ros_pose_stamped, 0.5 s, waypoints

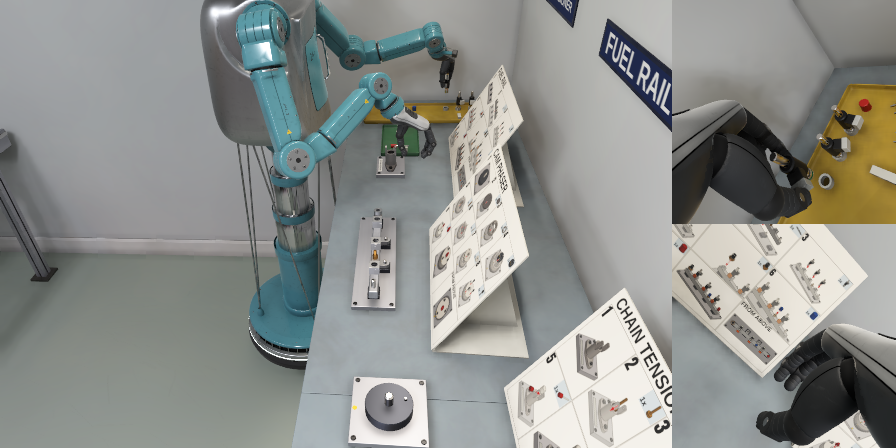R 399 -170 1024, 0 0 -100, 100 0 0, 37, tips 15 21 124, 21 73 125, 4 73 125. L 533 450 987, 1 0 -100, -46 -89 -1, 20, tips 15 -21 124, 16 -68 125, 7 -44 68. Base. Camera 344 -1449 1704, -11 80 -58, 99 10 -6
right_pose: {position: {x: 0.3989, y: -0.1699, z: 1.0235}, orientation: {x: -0.706, y: -0.708, z: -0.002, w: 0.002}}
right_gripper: {position: 0.0365}
right_thumb: {thumb_x: 0.0154, thumb_y: 0.0211, thumb_z: 0.1239}
right_index: {index_x: 0.0210, index_y: 0.0726, index_z: 0.1251}
right_middle: {middle_x: 0.0041, middle_y: 0.0726, middle_z: 0.1253}
left_pose: {position: {x: 0.5332, y: 0.4501, z: 0.9869}, orientation: {x: -0.971, y: 0.239, z: -0.004, w: 0.002}}
left_gripper: {position: 0.0195}
left_thumb: {thumb_x: 0.0150, thumb_y: -0.0210, thumb_z: 0.1242}
left_index: {index_x: 0.0159, index_y: -0.0676, index_z: 0.1251}
left_middle: {middle_x: 0.0065, middle_y: -0.0436, middle_z: 0.0684}
base: {forward: 0.0000, left: 0.0000, turn_left: 0.000}

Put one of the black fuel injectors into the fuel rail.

right_pose: {position: {x: 0.3987, y: -0.1700, z: 1.0237}, orientation: {x: -0.706, y: -0.708, z: -0.002, w: 0.002}}
right_gripper: {position: 0.0368}
right_thumb: {thumb_x: 0.0155, thumb_y: 0.0208, thumb_z: 0.1239}
right_index: {index_x: 0.0210, index_y: 0.0727, index_z: 0.1251}
right_middle: {middle_x: 0.0046, middle_y: 0.0736, middle_z: 0.1248}
left_pose: {position: {x: 0.5001, y: 0.3766, z: 1.0169}, orientation: {x: -0.910, y: 0.414, z: -0.001, w: -0.007}}
left_gripper: {position: 0.0056}
left_thumb: {thumb_x: 0.0169, thumb_y: -0.0388, thumb_z: 0.1204}
left_index: {index_x: 0.0180, index_y: -0.0503, index_z: 0.1203}
left_middle: {middle_x: 0.0066, middle_y: -0.0436, middle_z: 0.0636}
base: {forward: -0.0001, left: 0.0001, turn_left: 0.000}
